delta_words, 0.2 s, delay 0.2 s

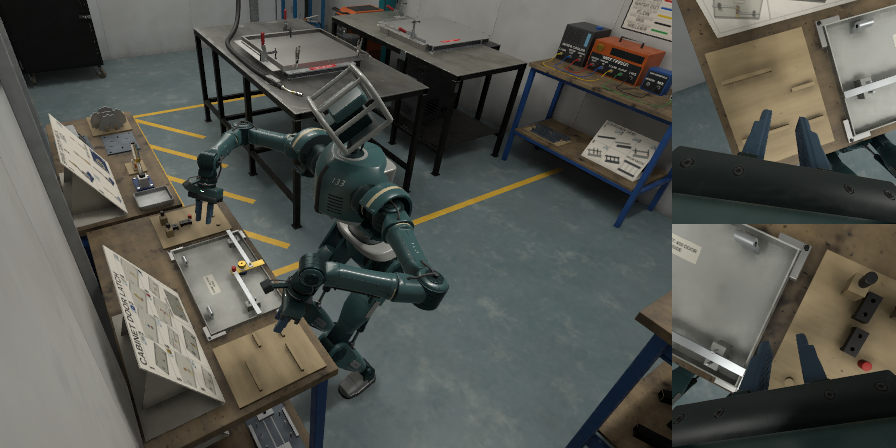R -414 976 1241, -12 93 -35, -94 1 35, 30. L -97 917 748, -39 92 -1, -3 -1 100, 30. Base. Camera 1055, 3 62 79, 100 -5 0

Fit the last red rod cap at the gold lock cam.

R left 54 down 1 away 78 tipnear 1 ccw 11 tipleft 1 L right 0 B500500500
